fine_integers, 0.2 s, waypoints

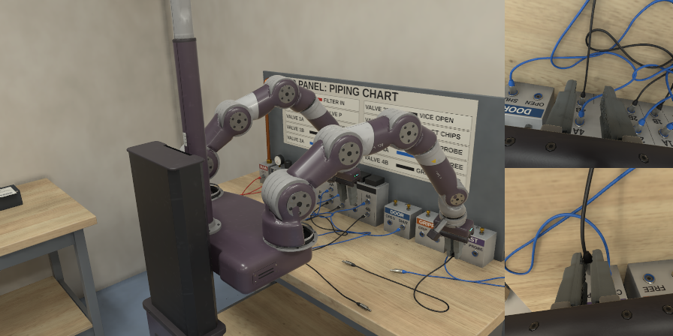R 575 -334 71, 29 5 -96, -11 99 2, 12. L 552 41 136, 19 1 -98, 0 100 1, 32. Base. Camera -620 -929 802, 58 74 -34, 77 -63 -6
57483,-33376,7122,-1477,28426,498,1167,55166,4067,13621,7,29476,126,3176,0,0,0

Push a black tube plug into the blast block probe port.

60667,-35299,5711,-12,28436,125,0,55164,4059,13616,5,29490,131,3176,-3,2,0
